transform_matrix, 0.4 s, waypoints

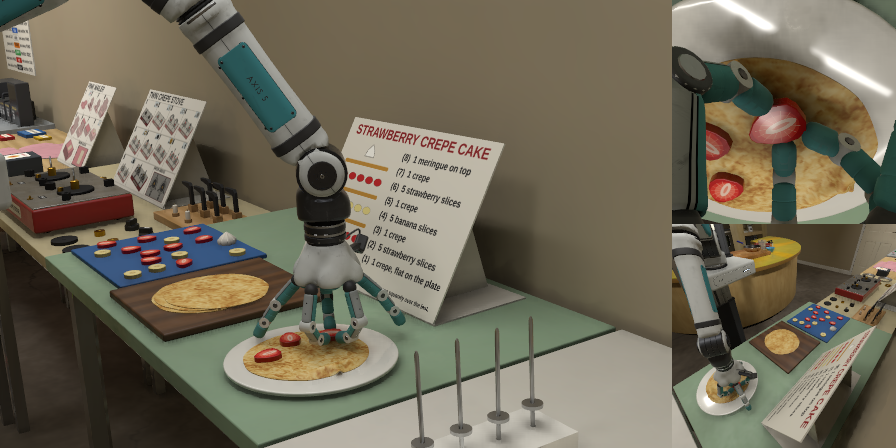R 509 -352 21, 0 0 -100, -59 -81 0, 28, tips 0 -25 133, 104 -34 136, 12 17 132, -12 16 133, -105 -34 136. Base. Camera -314 -1355 544, 62 74 -26, 75 -65 -6
matrix: 0.811 -0.585 0.001 0.509 -0.585 -0.811 0.001 -0.352 0.000 -0.001 -1.000 0.021; gripper: 0.028; thumb: 0.000 -0.025 0.133; index: 0.104 -0.034 0.136; middle: 0.012 0.017 0.132; ring: -0.012 0.016 0.133; little: -0.105 -0.034 0.136
base: 0.000 0.000 0.000

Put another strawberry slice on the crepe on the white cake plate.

matrix: 0.817 -0.576 0.003 0.509 -0.576 -0.817 0.002 -0.353 0.002 -0.003 -1.000 0.015; gripper: 0.025; thumb: 0.000 -0.023 0.132; middle: 0.011 0.016 0.132; ring: -0.012 0.015 0.132
